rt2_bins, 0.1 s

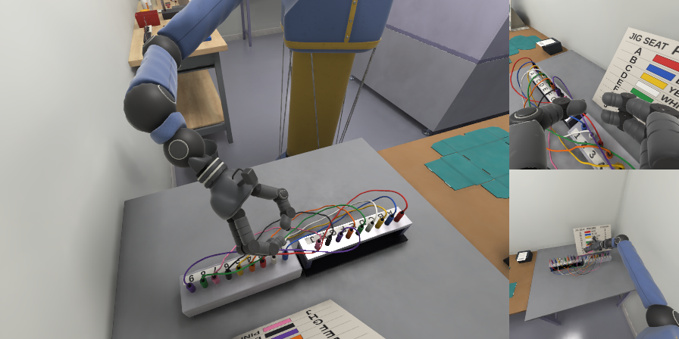R 969 -115 216, 29 77 -57, 94 -35 0, 22, tips 0 -23 159, 15 21 160, -15 22 160. Base. Camera 1189 -112 652, -66 -16 -73, -18 98 -5

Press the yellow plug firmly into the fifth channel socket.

0 128 128 128 128 128 128 218 128 128 128 128 128 128 128 128 128 128 128 128
